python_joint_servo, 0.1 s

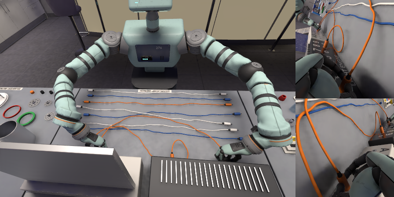R joints 78 55 -52 75 116 -81 -45, 651 -208 36, 36 -19 -91, -2 98 -21, 4, tips 15 27 91, 16 49 91, 6 38 52. L joints 77 63 -56 59 144 -81 -72, 658 304 37, 35 -3 -93, 6 100 -1, 2, tips 16 -29 90, 15 -48 92, 5 -38 52. Torso joints 174. Base. Camera 857 60 634, -65 -10 -75, -8 99 -6
right.servo_j([1.368, 0.961, -0.907, 1.311, 2.019, -1.409, -0.784])
right.gripper.move(0.004)
right.move_thumb(0.015, 0.027, 0.091)
right.move_index(0.016, 0.049, 0.091)
right.move_middle(0.006, 0.038, 0.052)
left.servo_j([1.346, 1.096, -0.972, 1.033, 2.510, -1.422, -1.257])
left.gripper.move(0.002)
left.move_thumb(0.016, -0.029, 0.090)
left.move_index(0.015, -0.048, 0.092)
left.move_middle(0.005, -0.038, 0.052)
torso.move(0.174)
base.move(0.000, 0.000, 0.000)

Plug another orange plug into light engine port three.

right.servo_j([1.367, 0.963, -0.907, 1.315, 2.019, -1.409, -0.782])
right.gripper.move(0.000)
right.move_thumb(0.016, 0.032, 0.089)
right.move_index(0.017, 0.043, 0.089)
left.servo_j([1.340, 1.105, -0.971, 1.050, 2.510, -1.418, -1.254])
left.gripper.move(0.000)
left.move_thumb(0.015, -0.037, 0.087)
left.move_index(0.017, -0.037, 0.086)
